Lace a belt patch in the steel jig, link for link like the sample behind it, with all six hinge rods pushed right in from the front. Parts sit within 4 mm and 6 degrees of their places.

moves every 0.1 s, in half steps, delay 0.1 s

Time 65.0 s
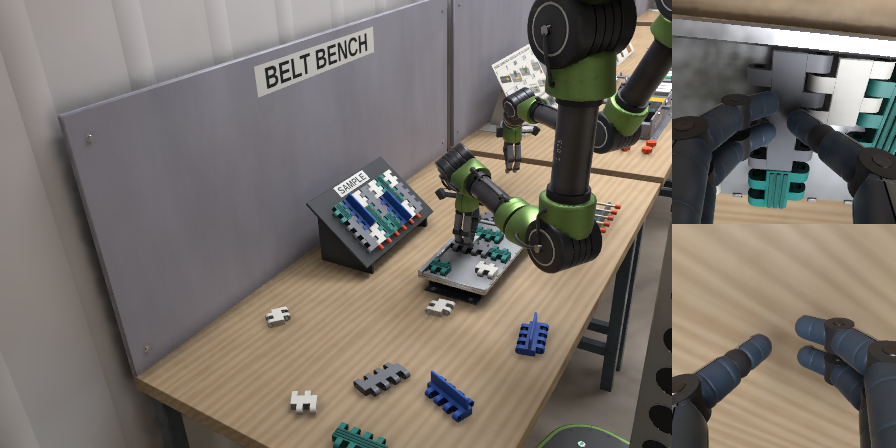C527 R623687705501600500501500400016t500483645i512516646m488516646e657628608 L567685588500600500558500582006t500511645i512488647m488488647e591638495

L501500498
Lm500498500
Lt500503500m500499500
Lt500503500
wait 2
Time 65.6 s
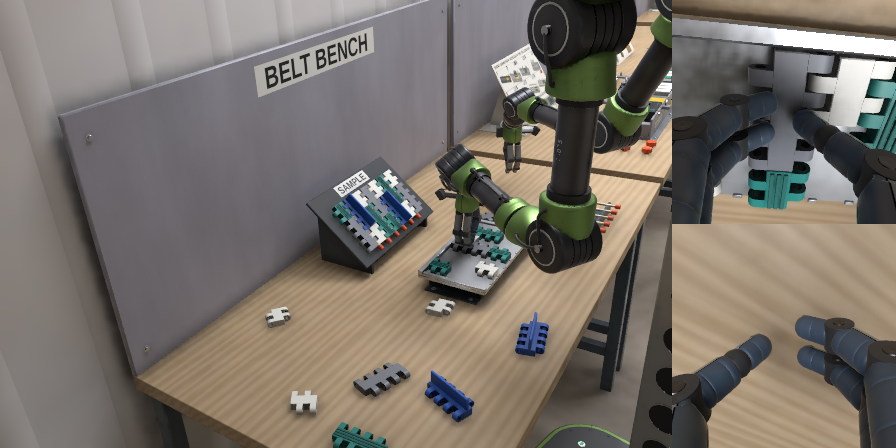C527 R623687705501600500501500400016t500483645i512516646m488516646e657628608 L567686588500600500558500582012t500515645i512487647m488487647e591638495

Lt500499500
hold
L501494498
L501486498t500499500
L495478497500504500500
L486472492500512500500
L469474486500530500500t500503500i500497500m500497500
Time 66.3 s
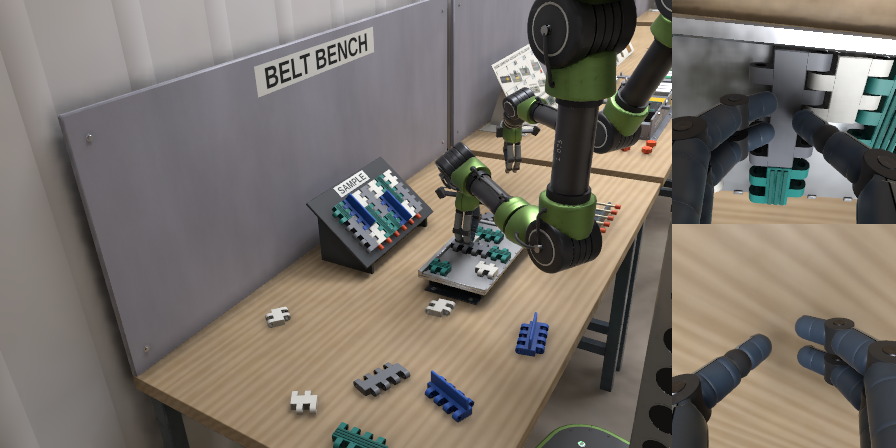C527 R623687705501600500501500400016t500483645i512516646m488516646e657628608 L567684588500600500558500581010t500514645i512487647m488487647e591638495

L448482478500550500500
L427490471502566501500
L412496465503578503500
L405498461510578509500
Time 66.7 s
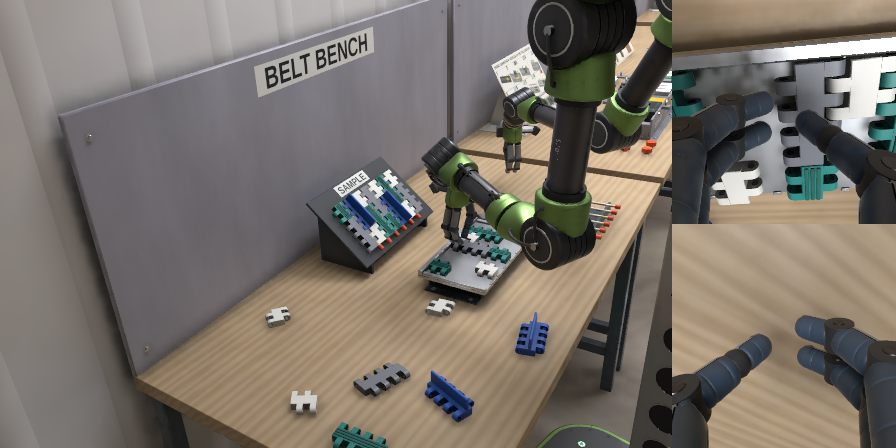C527 R623687705500600500501500400016t500483645i512516646m488516646e657628608 L562681586500600500572500570015t500517645i512485647m488485647e589638499

L402498458520572520500
L402500458527564530500
L402500458530562543500
L401500460525566554500
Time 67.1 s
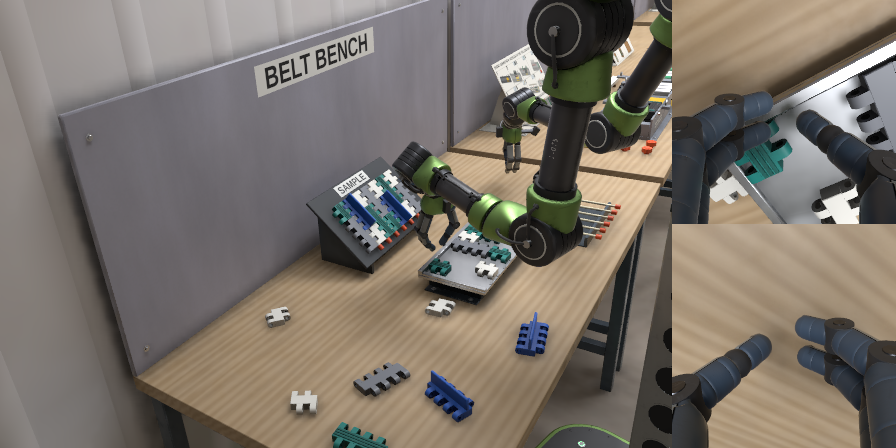C527 R623687705501600500501500400016t500483645i512516646m488516646e657628608 L544681579493599511595504531016t500517645i512484647m488484647e586638502

L401500462517576562500
L401500466505586567500
L403500466490594568500
L407500467477600564500
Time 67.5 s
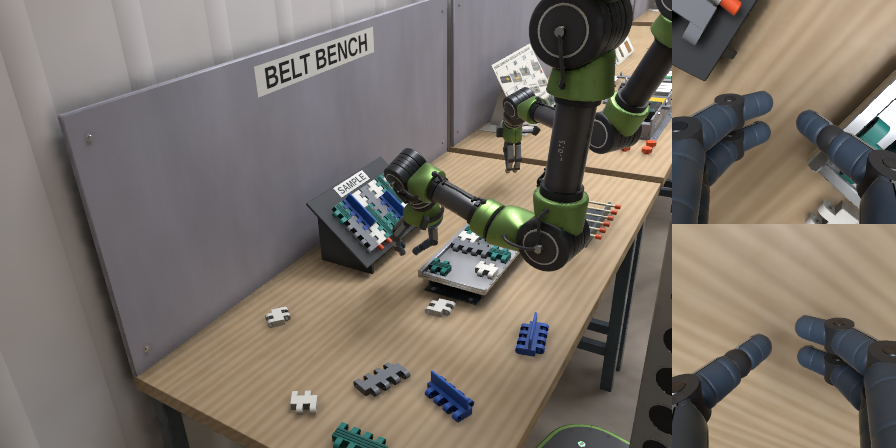C527 R623687705500600500501500400016t500483645i512516646m488516646e657628608 L527681574471591530594532493016t500517645i512484647m488484647e588638499

L411500468464604557500
L413500469454606548500
L413498469445606537500
L410496466440602526500
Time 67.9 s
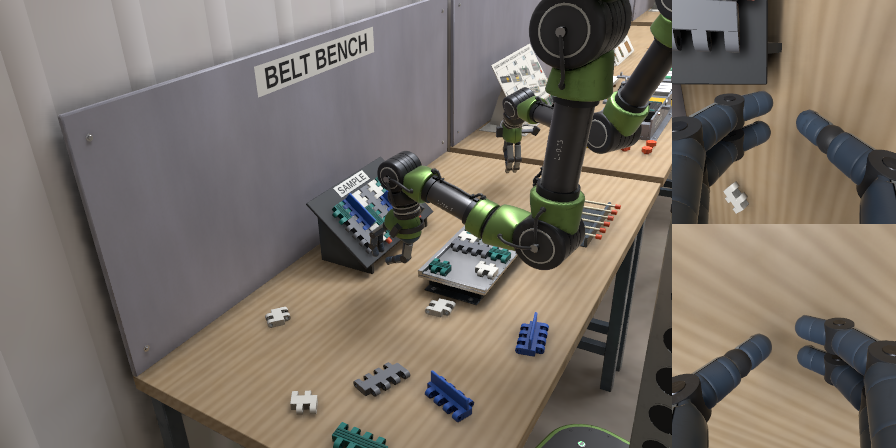C527 R623687705501600500501500400016t500483645i512516646m488516646e657628608 L512681569462585537560553441016t500517645i512484647m488484647e585638501

L407496461434598514500
L405496459433590497500
L406496455434580483500
L406494455441572472500
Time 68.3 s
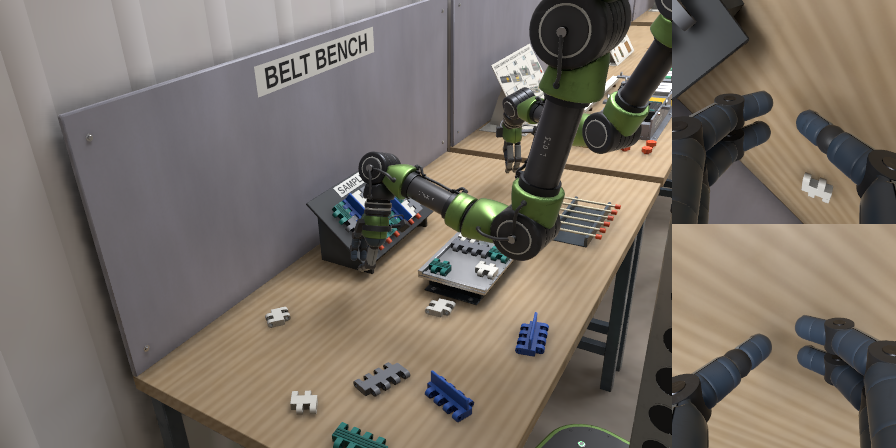C527 R623687705501600500501500400016t500483645i512516646m488516646e657628608 L497681563472592526511530405016t500517645i512484647m488484647e576636509

L407494453451566466500
L405494452464566472500
L405496452476574481500
L404496454488582491500
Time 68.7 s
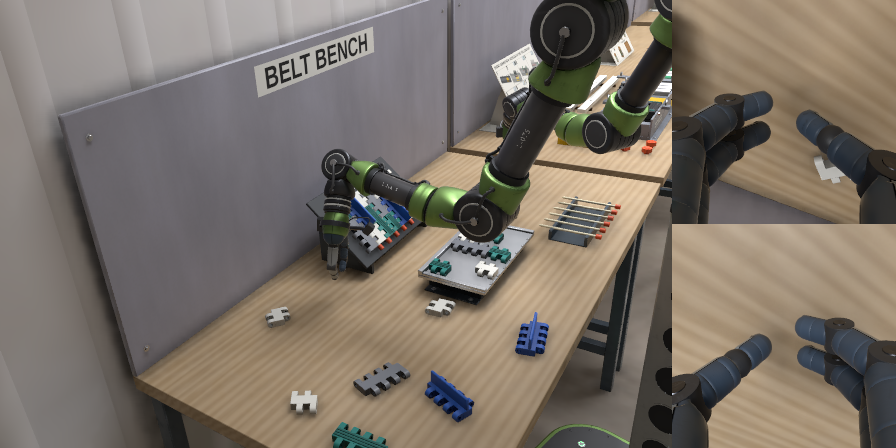C527 R623687705501600500501500400016t500483645i512516646m488516646e657628608 L485681556492599507479505402016t500517645i512484647m488484647e560631518

L404498456494588498500
L403502458498592501500
L403512460499594504500
L406526463501588504500
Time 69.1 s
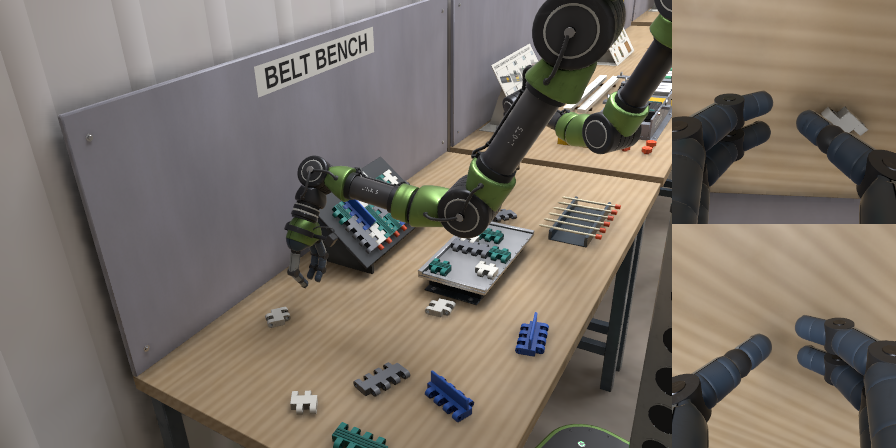C527 R623687705501600500501500400016t500483645i512516646m488516646e657628608 L467681548501600500434501425016t500517645i512484647m488484647e553628518

L415546468501580504500
L432552474501562504500
L455544482503542505500
L475528491503524503500
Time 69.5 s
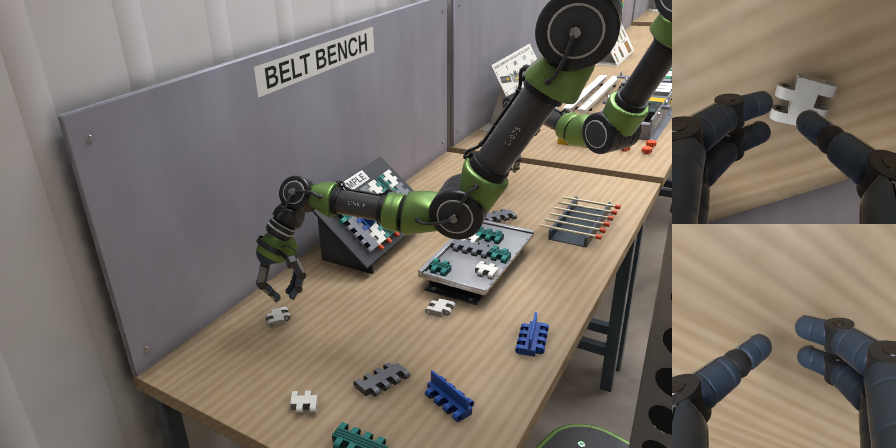C527 R623687705501600500501500400016t500483645i512516646m488516646e657628608 L453687542501600499407501462016t500517645i512484647m488484647e548626515

hold
hold
L502500501
hold
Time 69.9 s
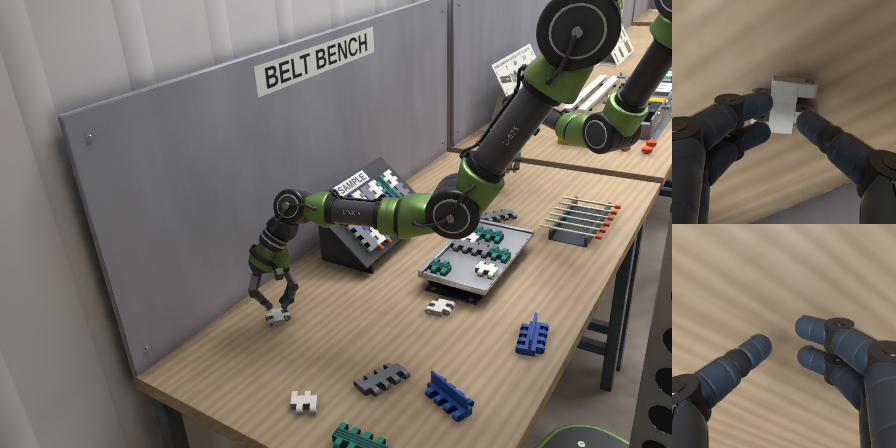C527 R623687705501600500501500400016t500483645i512516646m488516646e657628608 L450691541500600500404500472016t500517645i512484647m488484647e547626514

hold
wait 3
L504498501
hold
hold
